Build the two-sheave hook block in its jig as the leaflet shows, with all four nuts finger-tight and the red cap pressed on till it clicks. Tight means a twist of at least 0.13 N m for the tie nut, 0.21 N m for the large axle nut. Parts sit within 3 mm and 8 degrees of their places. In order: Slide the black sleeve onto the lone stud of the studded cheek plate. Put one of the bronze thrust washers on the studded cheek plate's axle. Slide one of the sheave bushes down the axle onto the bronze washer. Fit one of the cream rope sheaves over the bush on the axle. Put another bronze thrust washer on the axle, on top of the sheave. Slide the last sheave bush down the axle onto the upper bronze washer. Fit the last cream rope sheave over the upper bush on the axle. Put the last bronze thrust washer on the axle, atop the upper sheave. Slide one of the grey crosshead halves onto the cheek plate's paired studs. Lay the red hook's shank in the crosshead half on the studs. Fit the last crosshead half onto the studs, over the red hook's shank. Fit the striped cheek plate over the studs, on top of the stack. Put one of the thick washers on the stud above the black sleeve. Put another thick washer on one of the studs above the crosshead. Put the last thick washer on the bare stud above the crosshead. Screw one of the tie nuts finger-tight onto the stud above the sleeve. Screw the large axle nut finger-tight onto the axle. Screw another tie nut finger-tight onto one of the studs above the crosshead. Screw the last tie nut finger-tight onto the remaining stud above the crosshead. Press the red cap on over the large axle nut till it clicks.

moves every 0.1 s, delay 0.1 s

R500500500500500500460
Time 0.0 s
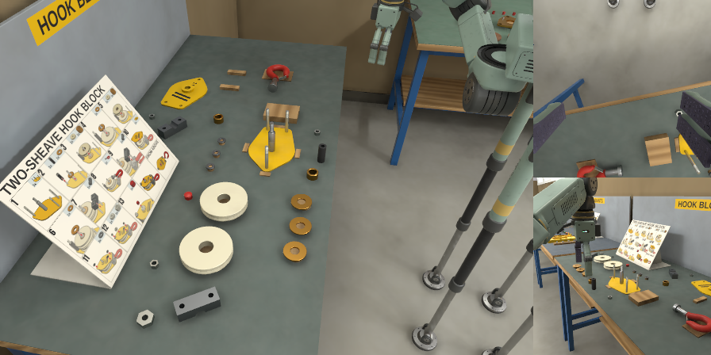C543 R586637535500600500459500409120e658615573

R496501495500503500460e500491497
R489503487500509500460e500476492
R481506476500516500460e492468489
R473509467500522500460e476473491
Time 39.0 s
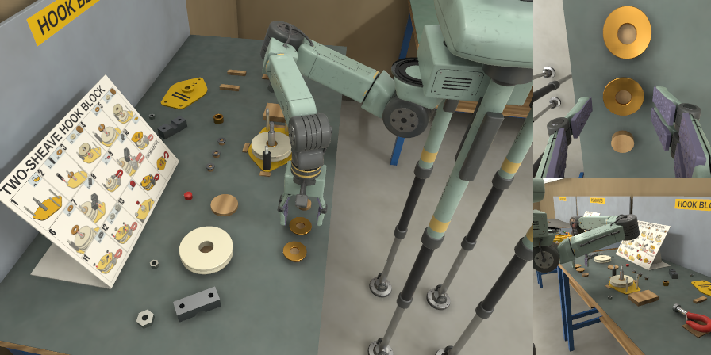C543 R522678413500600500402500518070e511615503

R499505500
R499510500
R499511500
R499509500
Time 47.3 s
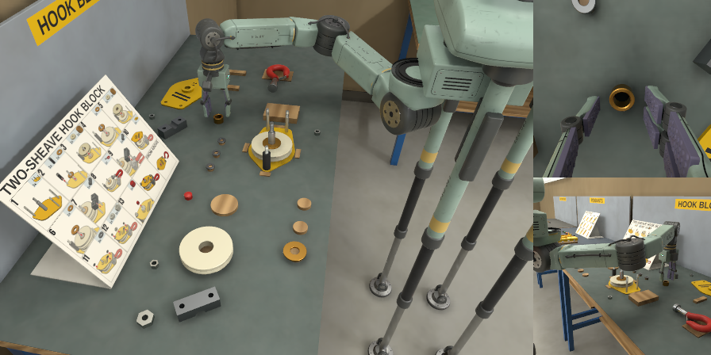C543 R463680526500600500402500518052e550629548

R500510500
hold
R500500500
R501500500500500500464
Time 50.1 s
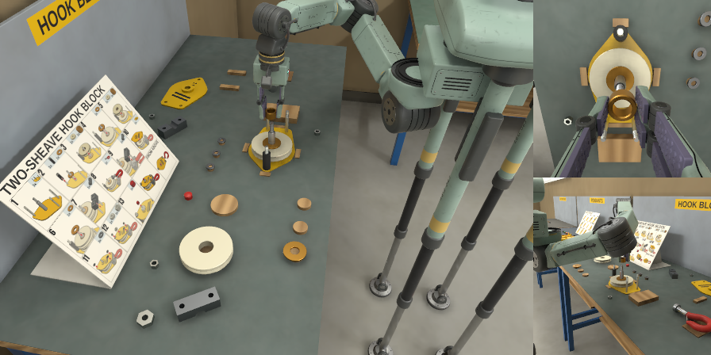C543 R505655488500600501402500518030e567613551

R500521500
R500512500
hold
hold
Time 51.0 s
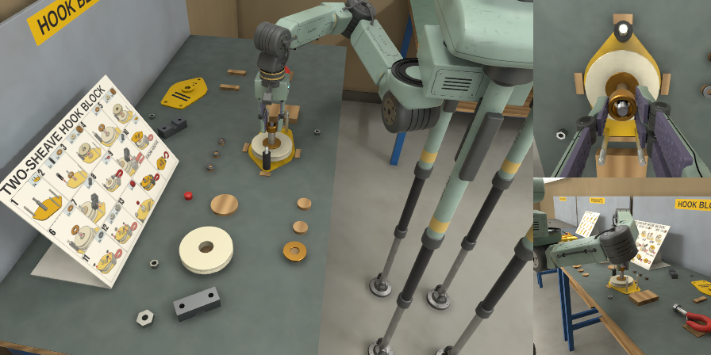C543 R505666488500600500402500518030e567618552

hold
hold
hold
R500509500
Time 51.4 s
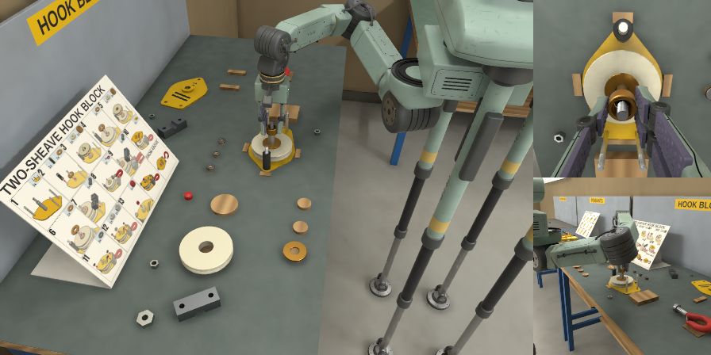C543 R505667488500600500402500518030e567618552

R500518500
R500521500
R500517500
R500509500
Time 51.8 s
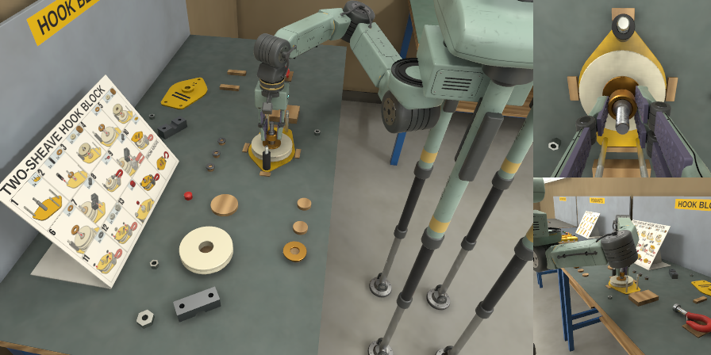C543 R505673488500600500402500518030e567621553

R501503500500500500515
R501500500500500500512
R500500500
hold
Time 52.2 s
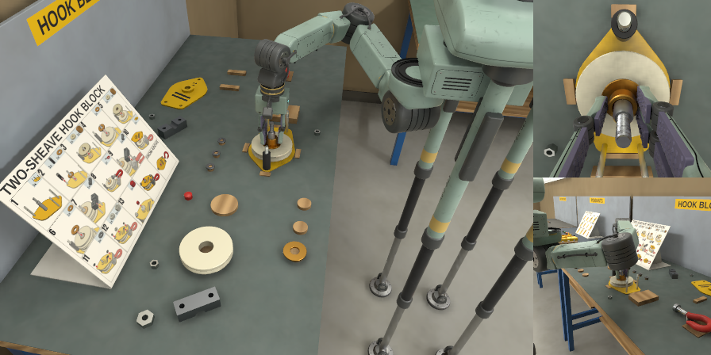C543 R505676488500600500402500518038e567622553

hold
hold
R500486500
R500471500
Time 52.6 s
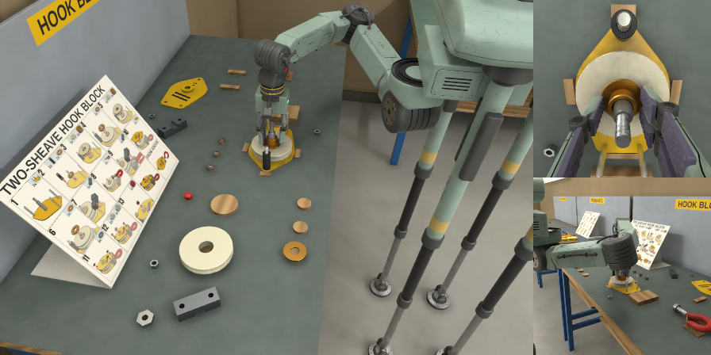C543 R505676488500600500402500518042e567622553

R500457499
R498453494500500500540
R490466477500501500540
R483489459500502500540
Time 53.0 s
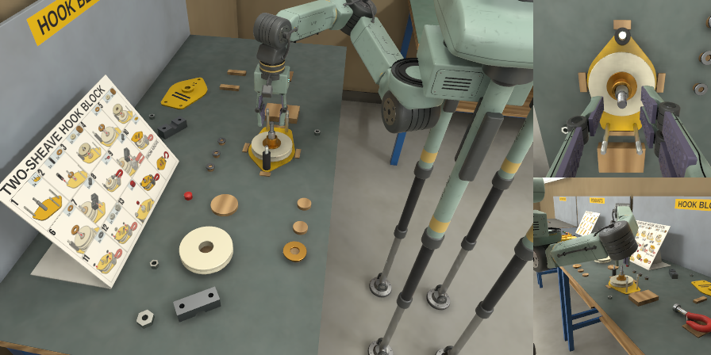C543 R504658486499600500402500519046e566614551

R478503449500503500540
R478508447500503500540
R479509448500503500540
R478510447500503500540e449504466
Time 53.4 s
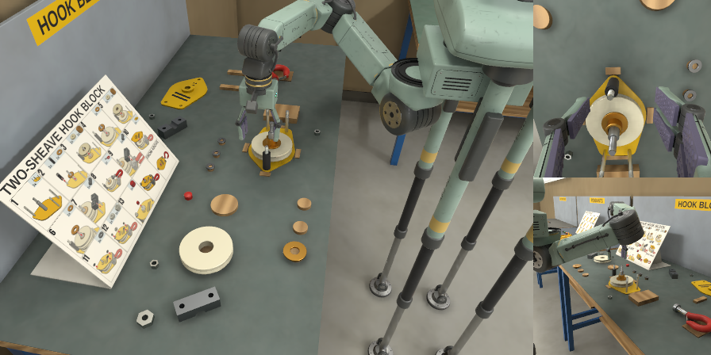C543 R496659465500600500403500523079e548608541

R477510446500503501536e449513465
R478511447499503501500e455510462
R478510446499503501500e461504458
R478510446499503501500
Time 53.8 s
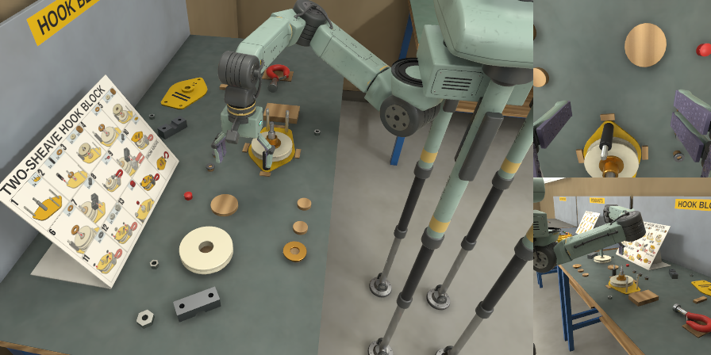C543 R486663443501600501404500527114e528610525

R477510447500503501500
R478510448
R478511447499502501500
R478511447499503501500
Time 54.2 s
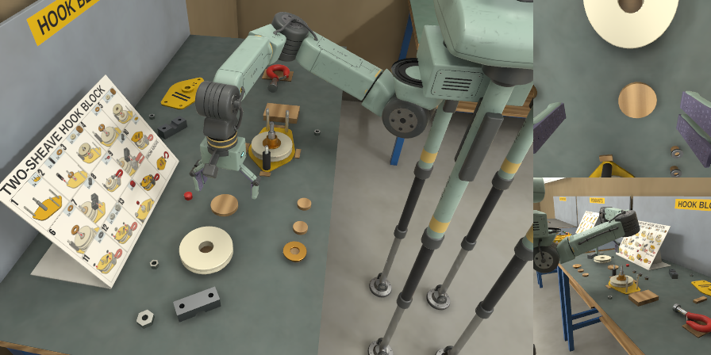C543 R477667420501600501405500530120e514610505

R477510447499503501500
R478510448500503501500
R478512450500503501500
R480514453499503501500
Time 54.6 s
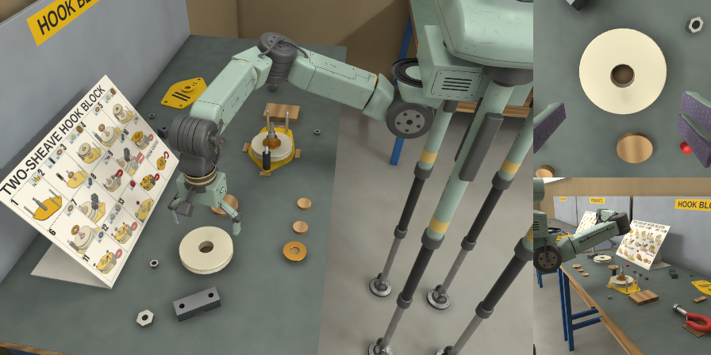C543 R468671398501600501406500535120e506614482

R486517468
R492519483
R497513495
R499505499
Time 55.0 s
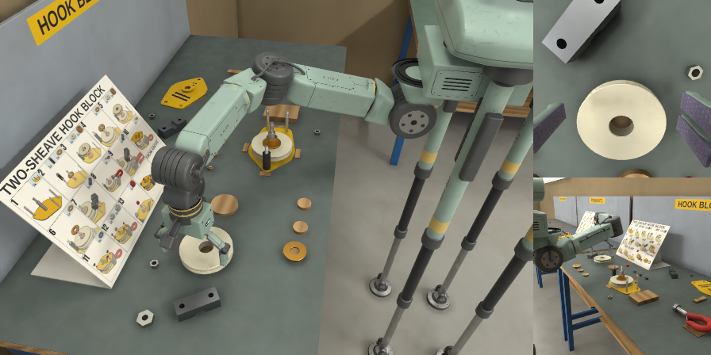C543 R463678386501600500407500537120e503619467

hold
hold
R499508501
R499516502
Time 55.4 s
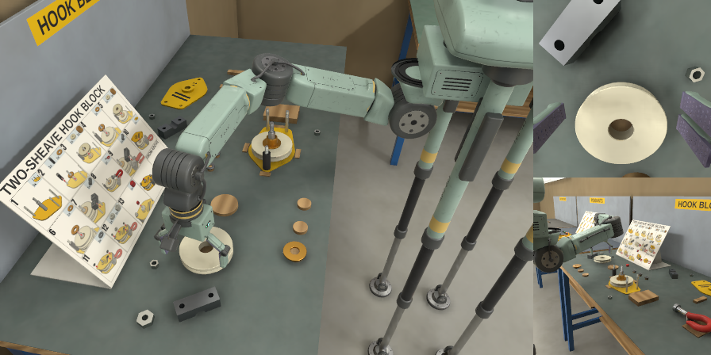C543 R463678386500600500407500537120e503619467

R501518504
R503513506
R505507509
R506504511
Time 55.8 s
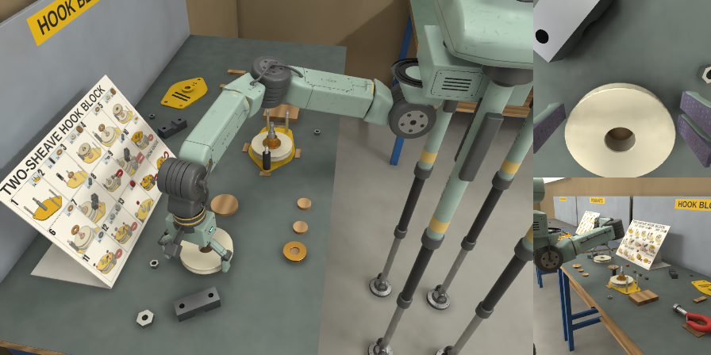C543 R464685388500600500407500537120e502622469

R505502511
R505501510
R504500510
R504499509
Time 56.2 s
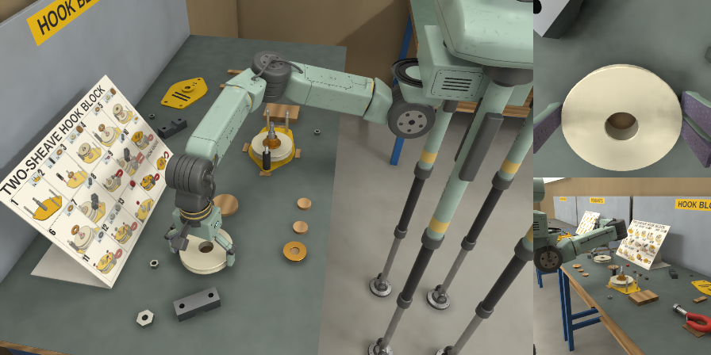C543 R466686392500600500407500536120e502622475

hold
hold
R500500500
R500500500500501500484
